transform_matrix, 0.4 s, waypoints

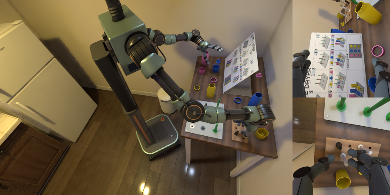R 447 -556 115, 2 16 -99, 51 85 15, 27, tips 0 -23 145, 12 21 147, -12 21 146. L 641 -38 214, 16 -88 -44, -35 36 -86, 126, tips 0 75 145, 12 -74 147, -12 -74 147. Base. Camera -36 -754 994, 7 63 -77, 90 -37 -23
right matrix: -0.860 0.510 0.023 0.447 0.507 0.847 0.162 -0.556 0.063 0.152 -0.986 0.115; gripper: 0.027; thumb: 0.000 -0.023 0.145; index: 0.012 0.021 0.147; middle: -0.012 0.021 0.146
left matrix: -0.924 -0.347 0.163 0.641 -0.292 0.364 -0.884 -0.038 0.247 -0.864 -0.438 0.214; gripper: 0.126; thumb: 0.000 0.075 0.145; index: 0.012 -0.074 0.147; middle: -0.012 -0.074 0.147
base: 0.000 0.000 0.000

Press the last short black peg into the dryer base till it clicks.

right matrix: -0.859 0.511 0.027 0.447 0.509 0.847 0.153 -0.556 0.055 0.145 -0.988 0.102; index: 0.012 0.022 0.146; middle: -0.012 0.020 0.146
left matrix: -0.924 -0.346 0.162 0.640 -0.291 0.364 -0.885 -0.038 0.247 -0.865 -0.437 0.215
